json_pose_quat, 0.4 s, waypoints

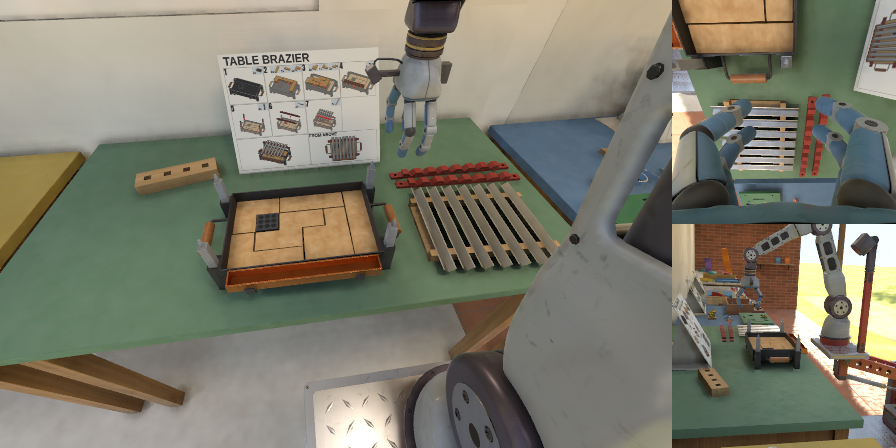R 770 -24 205, 0 0 -100, 100 0 0, 71, tips 18 -43 146, 18 43 146, -18 43 146, -18 -43 147. Base. Camera 307 179 503, 65 -9 -76, -14 -99 0
{"arm": {"position": [0.770, -0.024, 0.205], "rotation": [0.003, -0.706, -0.708, 0.000], "gripper": 0.071, "thumb": [0.018, -0.043, 0.146], "index": [0.018, 0.043, 0.146], "middle": [-0.018, 0.043, 0.146], "ring": [-0.018, -0.043, 0.147]}, "base": [0.000, 0.000, 0.000]}

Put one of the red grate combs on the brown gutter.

{"arm": {"position": [0.824, -0.102, 0.186], "rotation": [0.000, -0.706, -0.709, 0.001], "gripper": 0.080, "thumb": [0.018, -0.049, 0.146], "index": [0.018, 0.049, 0.146], "middle": [-0.018, 0.048, 0.147], "ring": [-0.018, -0.049, 0.147]}}
